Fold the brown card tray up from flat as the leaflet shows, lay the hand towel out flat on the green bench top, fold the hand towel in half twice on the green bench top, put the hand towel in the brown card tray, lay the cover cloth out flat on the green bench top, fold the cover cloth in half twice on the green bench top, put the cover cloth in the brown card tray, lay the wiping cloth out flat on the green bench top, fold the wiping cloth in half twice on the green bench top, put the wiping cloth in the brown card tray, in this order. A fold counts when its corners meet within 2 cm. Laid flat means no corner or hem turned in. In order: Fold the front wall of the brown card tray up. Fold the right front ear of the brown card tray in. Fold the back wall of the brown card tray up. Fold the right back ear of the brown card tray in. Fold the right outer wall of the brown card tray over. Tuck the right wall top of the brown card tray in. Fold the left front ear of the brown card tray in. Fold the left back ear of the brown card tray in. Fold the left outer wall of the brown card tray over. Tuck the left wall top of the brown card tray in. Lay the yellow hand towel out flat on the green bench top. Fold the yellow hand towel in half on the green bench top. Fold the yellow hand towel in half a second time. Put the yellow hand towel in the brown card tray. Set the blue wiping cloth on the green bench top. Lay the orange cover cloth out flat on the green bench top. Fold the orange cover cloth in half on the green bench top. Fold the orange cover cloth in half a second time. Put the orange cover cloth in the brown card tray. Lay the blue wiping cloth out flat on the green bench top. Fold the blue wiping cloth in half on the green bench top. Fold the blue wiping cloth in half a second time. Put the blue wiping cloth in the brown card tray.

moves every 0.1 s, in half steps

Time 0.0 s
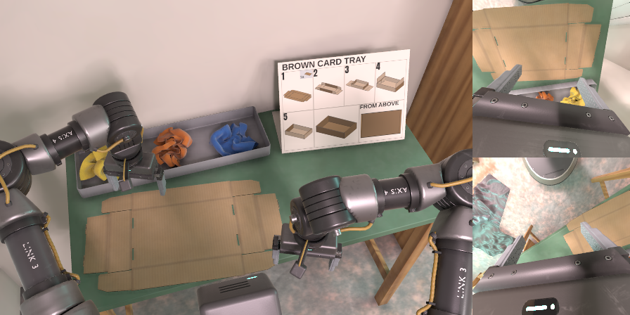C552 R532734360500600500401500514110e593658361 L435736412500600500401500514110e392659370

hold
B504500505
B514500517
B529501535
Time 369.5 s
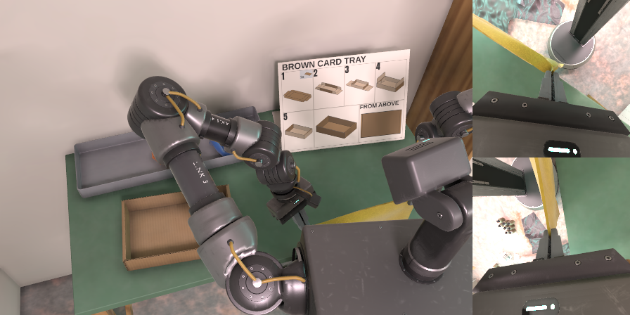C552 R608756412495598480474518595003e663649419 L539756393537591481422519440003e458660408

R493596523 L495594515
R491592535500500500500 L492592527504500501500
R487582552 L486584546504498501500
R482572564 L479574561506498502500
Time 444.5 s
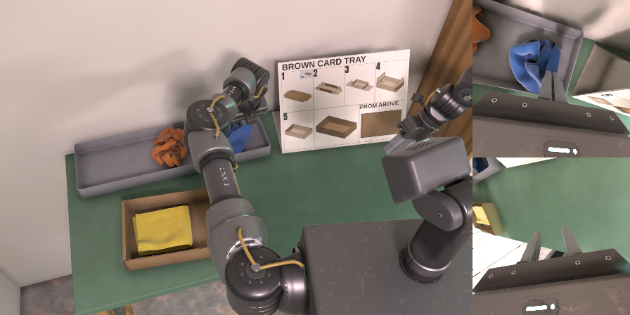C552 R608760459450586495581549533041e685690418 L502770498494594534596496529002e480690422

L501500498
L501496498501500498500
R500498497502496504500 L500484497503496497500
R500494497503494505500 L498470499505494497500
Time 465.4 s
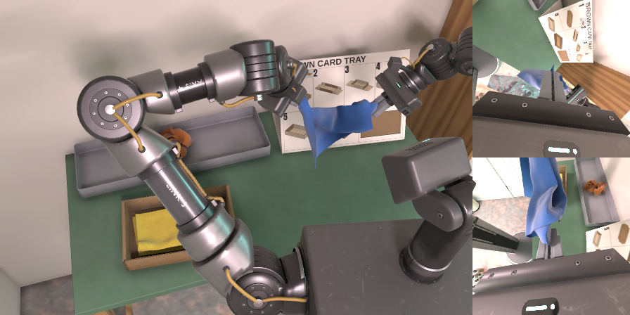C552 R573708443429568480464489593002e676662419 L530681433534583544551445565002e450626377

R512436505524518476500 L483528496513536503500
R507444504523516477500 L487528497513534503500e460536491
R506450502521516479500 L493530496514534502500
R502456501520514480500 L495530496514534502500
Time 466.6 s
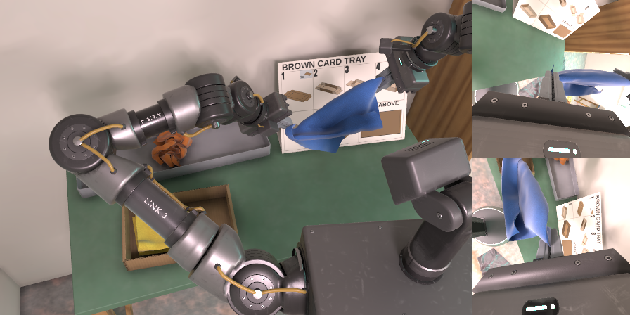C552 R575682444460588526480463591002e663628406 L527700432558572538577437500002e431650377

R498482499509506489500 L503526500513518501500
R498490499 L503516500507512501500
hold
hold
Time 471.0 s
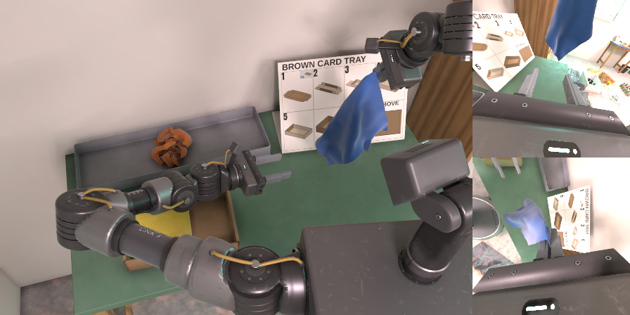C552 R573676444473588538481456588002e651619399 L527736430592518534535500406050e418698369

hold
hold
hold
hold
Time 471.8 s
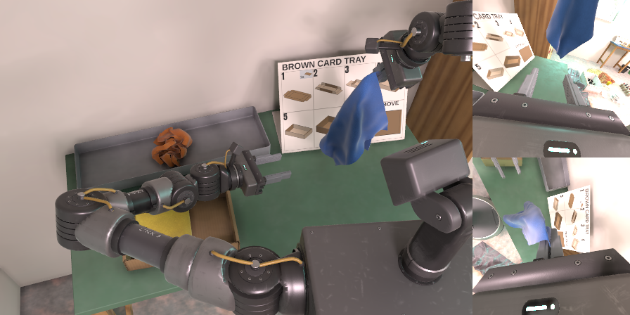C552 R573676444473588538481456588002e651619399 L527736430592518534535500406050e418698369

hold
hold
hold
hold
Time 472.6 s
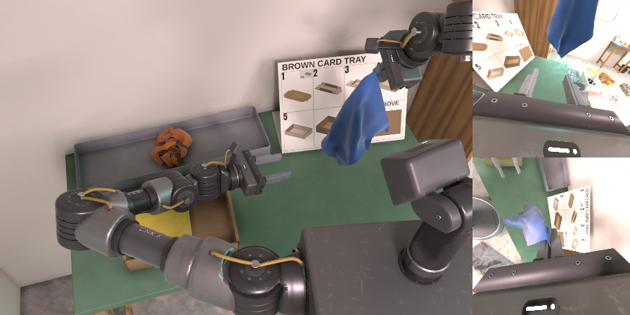C552 R573676444473588538481456588002e651619399 L527736430592518534535500406050e418698369

hold
hold
hold
hold
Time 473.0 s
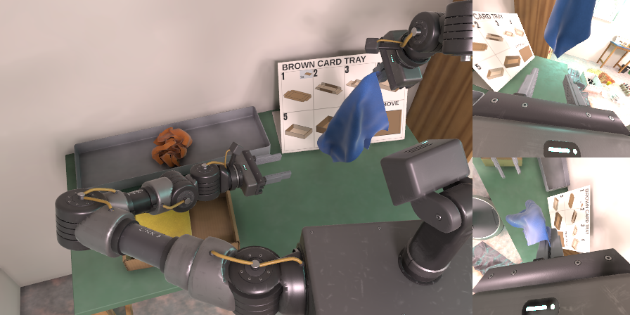C552 R573676444473588538481456588002e651619399 L527736430592518534535500406050e418698369

hold
hold
hold
hold
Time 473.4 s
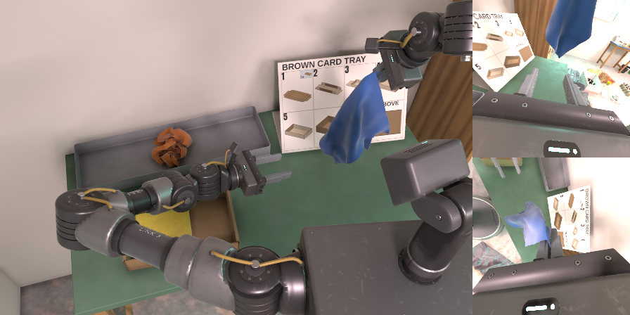C552 R573676444473588538481456588002e651619399 L527736430592518534535500406050e418698369

hold
hold
hold
hold
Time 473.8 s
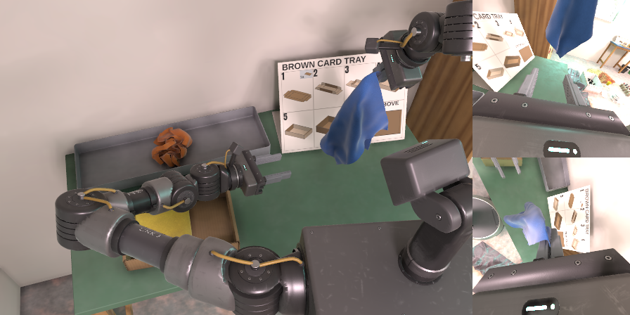C552 R573676444473588538481456588002e651619399 L527736430592518534535500406050e418698369

hold
hold
hold
hold
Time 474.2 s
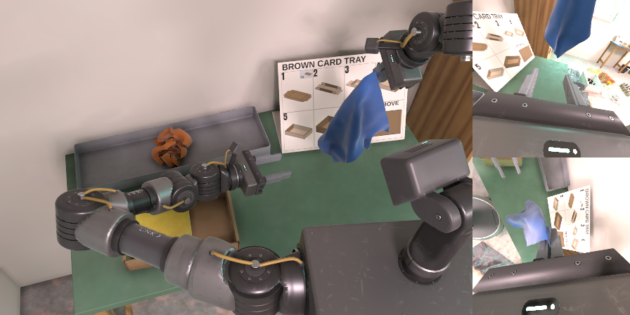C552 R573676444473588538481456588002e651619399 L527736430592518534535500406050e418698369

hold
hold
hold
hold
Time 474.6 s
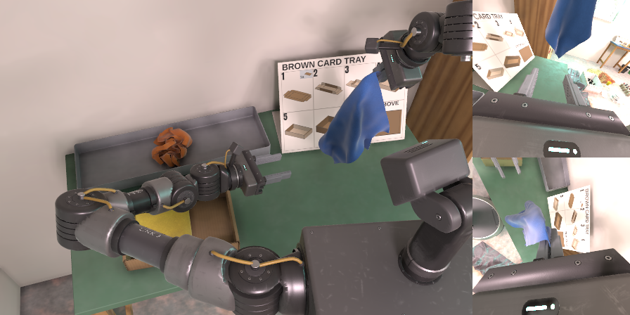C552 R573676444473588538481456588002e651619399 L527736430592518534535500406050e418698369

hold
hold
hold
hold
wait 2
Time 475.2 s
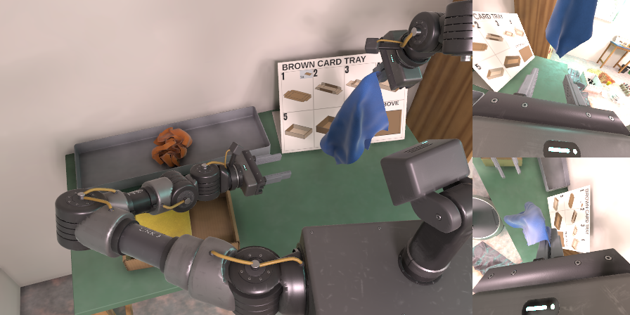C552 R573676444473588538481456588002e651619399 L527736430592518534535500406050e418698369

hold
hold
hold
hold
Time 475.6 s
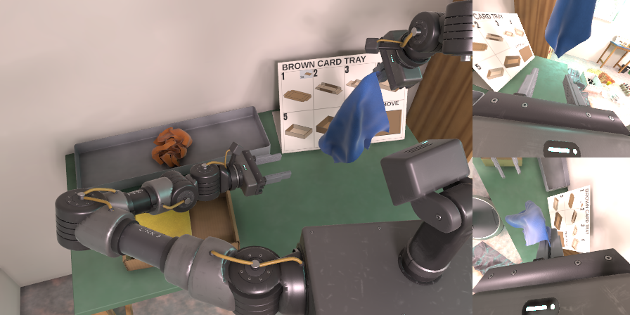C552 R573676444473588538481456588002e651619399 L527736430592518534535500406050e418698369

hold
hold
hold
hold
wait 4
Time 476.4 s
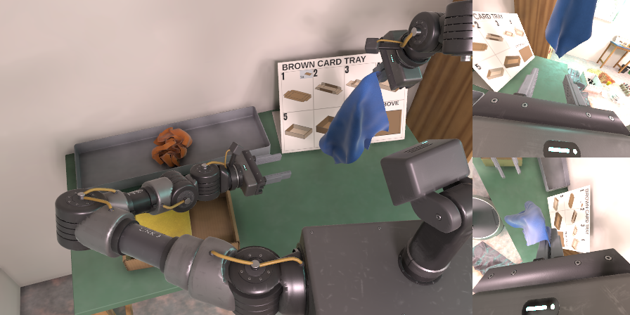C552 R573676444473588538481456588002e651619399 L527736430592518534535500406050e418698369

hold
hold
L492500503496500502500
L482500506492498506500
L477500509491496508500
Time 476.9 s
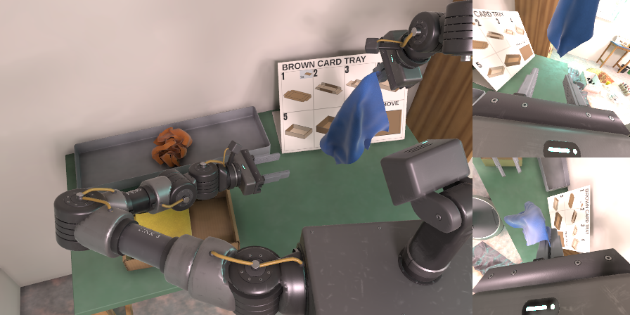C552 R573676444473588538481456588002e651619399 L526737431592520534535498407050e418697368

L474500509488494508500
L472500510488494508500
L472498510486494509500
L471500512485492511500e495474490
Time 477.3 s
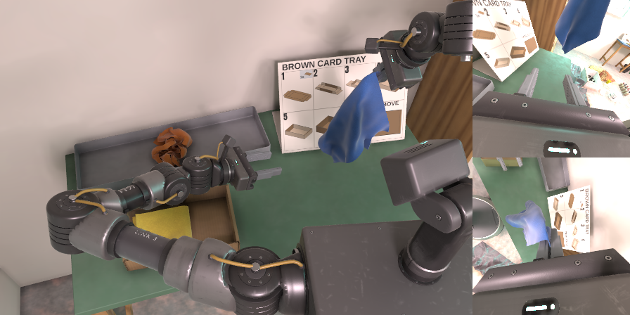C552 R573676444473588538481456588002e651619399 L520737432589528536539492408050e416693365

L467500514485490511500
L464500514482490511500
L460502516481490513500
L457502519480488514500
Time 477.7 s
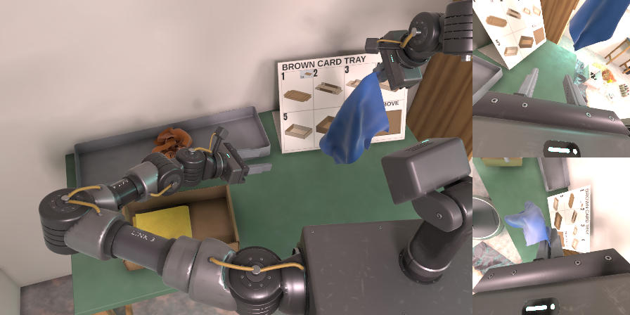C552 R573676444473588538481456588002e651618399 L513737435584539538546485413050e415689363

L452502522478486516500
L449504525477484514500
L449506528476482516500
L447506531474478517500
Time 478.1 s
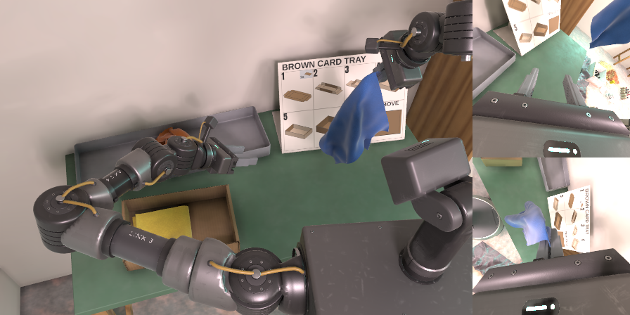C552 R573676444473588538481456588002e651618399 L503738440575553539557477422050e415685362

L444504531474478517500
L441506531474476517500
L440508533474474517500e512468523
L440512535476472519500
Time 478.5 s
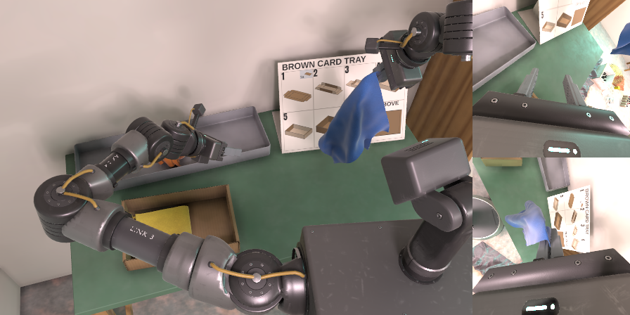C552 R573676444473588538481456588002e651618399 L493739446563567540571472435050e417680366

L439516540476472519500
L439522543477470517500
L439524543478470516500
L439530543480470517500
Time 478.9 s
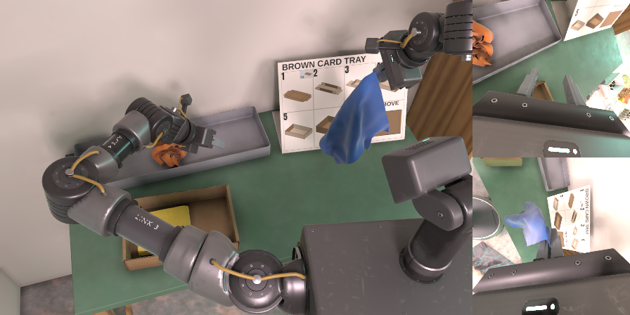C552 R573676444473588538481456588002e651618399 L479743455545581538586472458050e420675373

L442532539481470518500
L446534538483470517500
L449534538485470514500
L452534537488470514500e531492543
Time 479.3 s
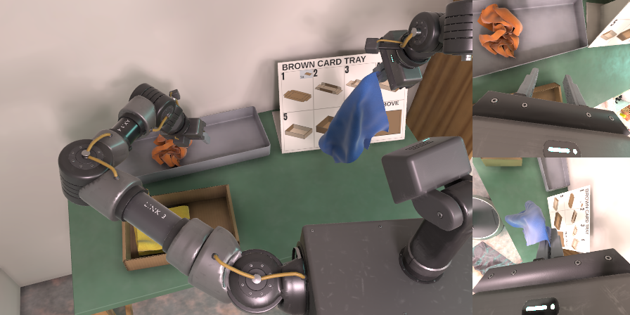C552 R573676444473588538481456588002e651618399 L467749463528589535596478481050e426674382

L456534536488472514500
L460532534491474513500
L465534531492476512500
L469536529494478510500
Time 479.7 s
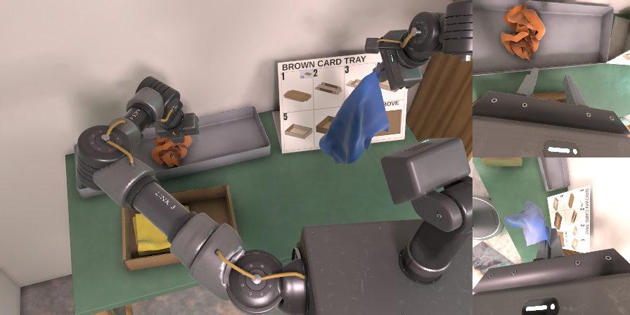C552 R573676444473588538481456588002e651618399 L459756470514594532599485500050e432674390

L472538526492480509500
L475538526493482508500
L479538524495482506500
L482538521498484506500
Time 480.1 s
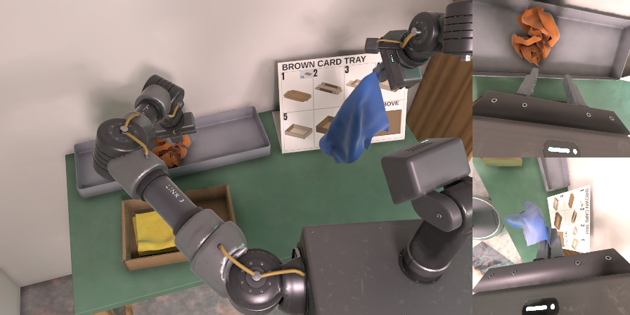C552 R573676444473588538481456588002e651618399 L454764475505596529599490514050e438677398

L483536517498486506500
L483534514498486506500
L483530514496486505500
L488522508
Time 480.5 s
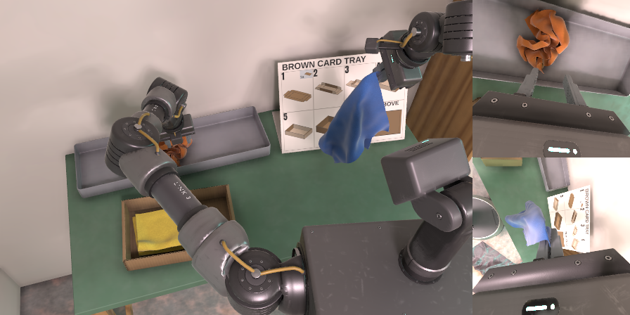C552 R573676444473588538481456588002e651618399 L450771478499596527597494524050e443682403

hold
hold
hold
hold
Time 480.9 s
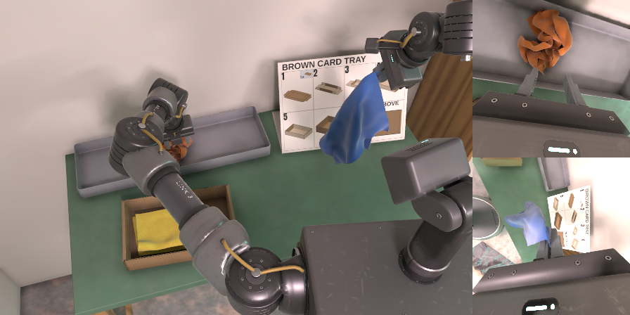C552 R573676444473588538481456588002e651618399 L449772479498596526597495525050e444683403

hold
hold
hold
hold
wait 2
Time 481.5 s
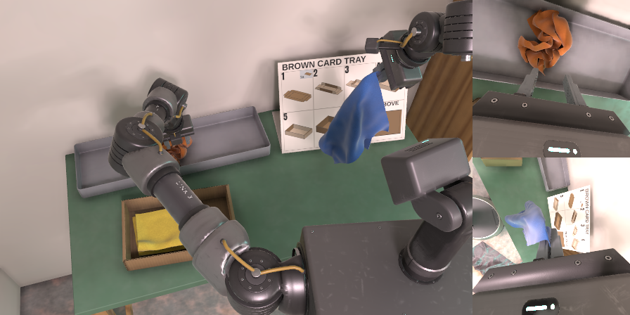C552 R573676444473588538481456588002e651618399 L449772479498596526597495525050e444683403

hold
L498514493496490499493
L495530485491478498485
L493550478488470495500
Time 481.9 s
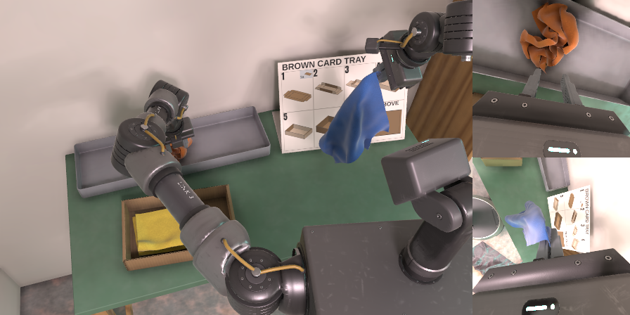C552 R573676444473588538481456588002e651618399 L449776477497597522594495535035e445684404

L491564479488466495492
L493574486490470494500
L497574495494476495500
L498562499497486497500
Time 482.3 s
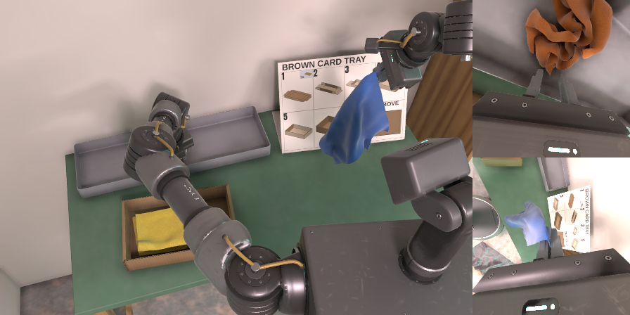C552 R573676444473588538481456588002e651618399 L448791474497599516585494552032e449694407

L500546500498492499500
L500522500
hold
L498500499
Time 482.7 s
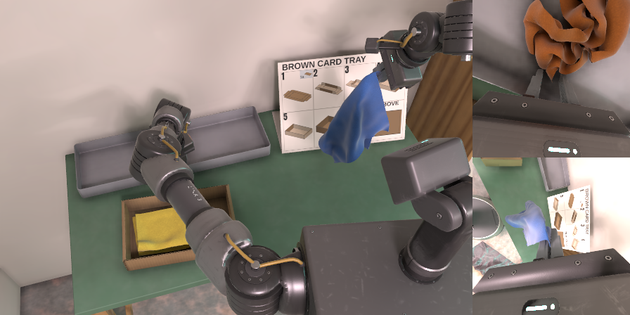C552 R573676444473588538481456588002e651618399 L447795474498599515584494554032e451699408

hold
hold
L500500500500500500490
hold
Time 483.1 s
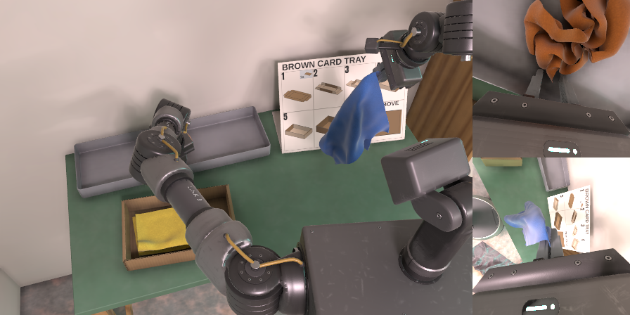C552 R573676444473588538481456588002e651618399 L447795474498599515584494554032e451699408

hold
hold
hold
hold
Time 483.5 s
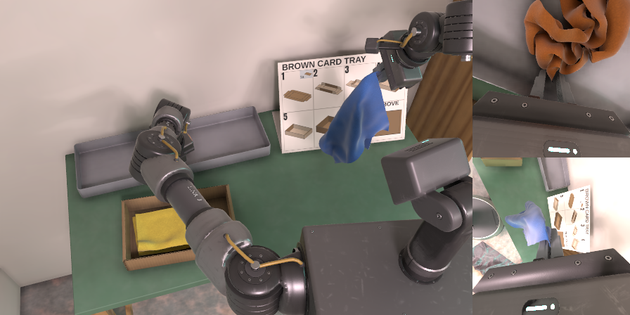C552 R573676444473588538481456588002e651618399 L447795474498599515584494554022e451699408

L500500500500500500490
hold
hold
hold
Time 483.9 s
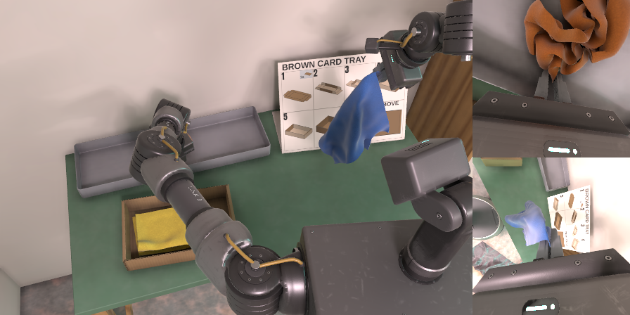C552 R573676444473588538481456588002e651618399 L447795474498599515584494554012e451699408

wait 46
L500498500500500500494
L500498500500500500494
L500498500500500500494
hold
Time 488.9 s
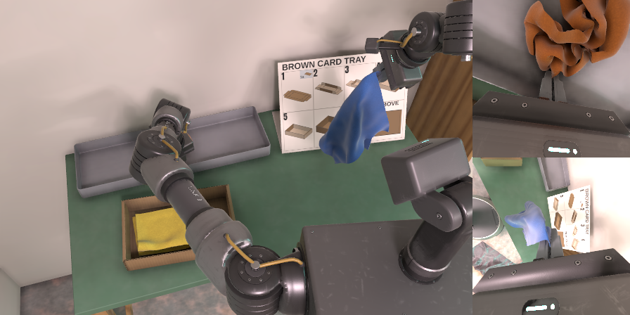C552 R573676444473588538481456588002e651618399 L447795474498599515584494554002e451699408

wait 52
R506500502 L502486501502502501500
R510500506 L502472501504502501500
R513500506 L502462504507504501500
R513500506 L500462503507504501500
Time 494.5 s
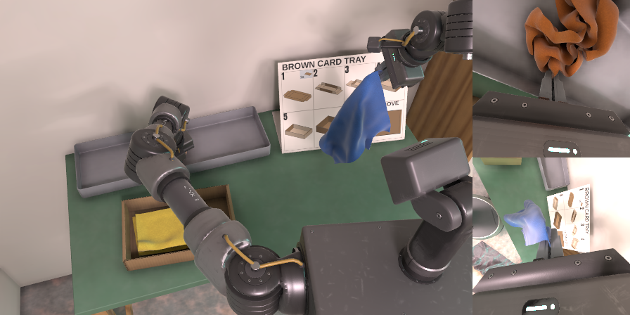C552 R574677445473588538481456588002e653619399 L447791475497598518585493553002e448696407

R515500507 L499460504506504500500
R515500510 L499458504504504501500
R515500510498500499500 L500454503506506502500e482466487
R516502512 L503452503507506501500
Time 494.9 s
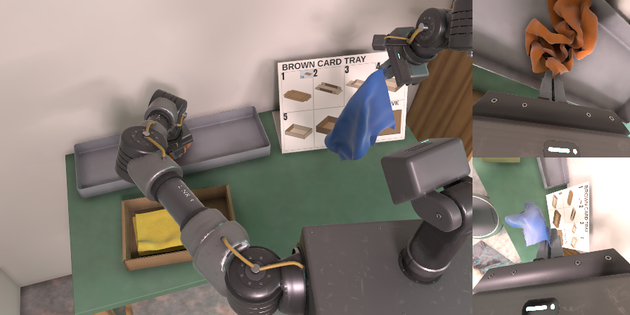C552 R577677446473589537481457588002e655619399 L447782476497598522587492549002e444690404

R518502510 L503448500507506501500
R519502511 L503446500509508502500
R521502510 L504440501509508502500
R522504511 L502438501507510504500
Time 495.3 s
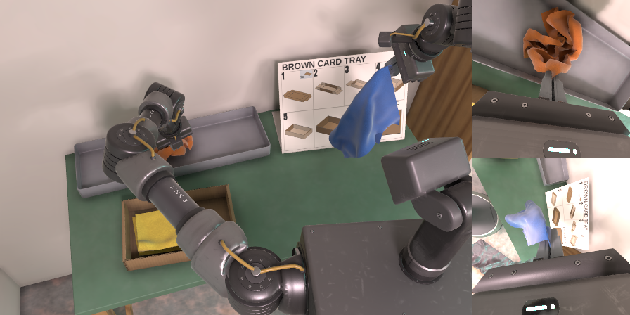C552 R581677449473589537481457588002e657620400 L448771476497596528589490544002e440683400

R522504511497498500500 L503434500507510504500
R524504515 L504430498510512504500
R525506517 L507426498512514505500e481456473
R525506517 L508422499512518508500
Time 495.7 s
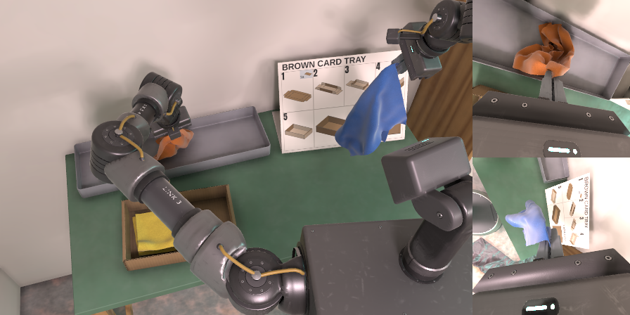C552 R586678452473589536480458589002e661622400 L449758476497594535593490536002e436676395

R527506515498500499500 L513414498513520509500
R527508515 L518412494512520511500
R528510516 L522410496512522511500
R528510516 L524410497512524513500
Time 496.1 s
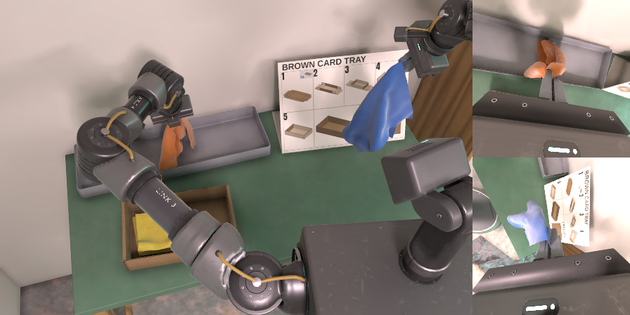C552 R591680455473590535480459589002e664624401 L452740475496590544597494522002e433667389

R530510518497500500500 L527406497511526515500
R530510518 L528406495511528515500
R531510519 L532406494510528516500e506450481
R531512519498500499500 L538410490508526515500
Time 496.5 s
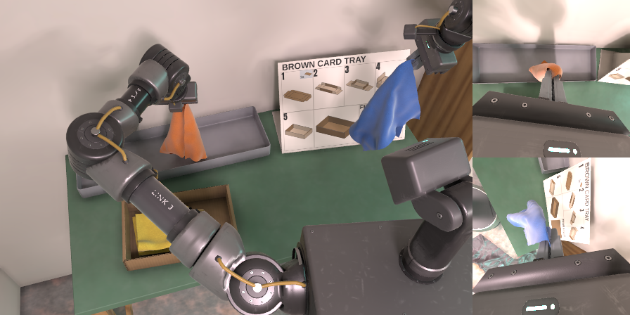C552 R596682458473590534480461590002e667626402 L457723474495586551600502505002e433658385

R531514519497500497500 L545408488505526515500
R530514518 L546416490504524514500
R518508513 L532444494501516508500
L513480498499506504500
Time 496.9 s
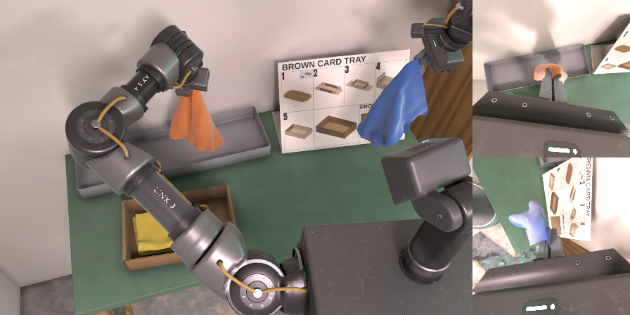C552 R602685462474591532479462590002e669628402 L466705472496583555598513487002e436650383

hold
hold
R498500499
hold
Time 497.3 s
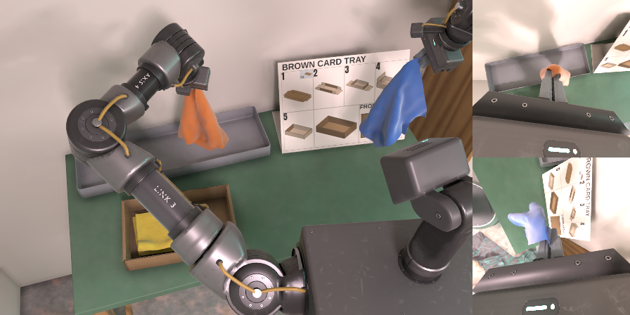C552 R602685463474591532479462590002e669628402 L465705472496584554598514487002e436649384

hold
L503498500
hold
hold
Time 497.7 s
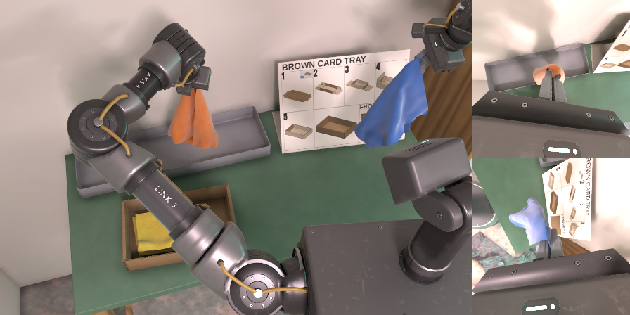C552 R603685462474591532479462590002e670628402 L466705472496584554598514487002e436649384

hold
hold
L501498498
hold
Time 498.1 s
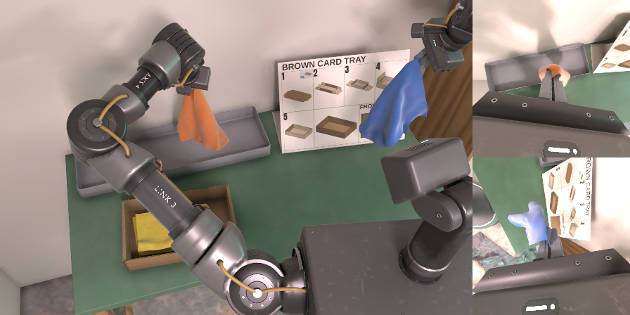C552 R602685462474591532479462590002e670628402 L466705472496584554598514487002e436649384

hold
R510504506497500500500 L528466492502510507500
R521510516 L556430488502522513500e534442495
R531516519497500500500 L580410485502526515500e549420492
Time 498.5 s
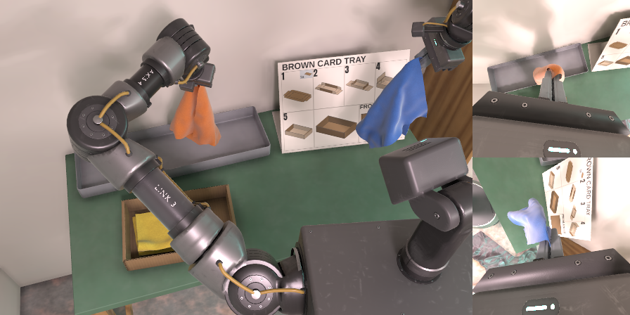C552 R604685464474591531479463591002e670629403 L470699471496583556596518480002e439644383

R535518517498500499500 L587414483502526515500
R532518518498500499500 L585424481502524515500e556430493
R527518518497500497500 L580438482501524514500e559432490
R522520517 L575452481499522513500
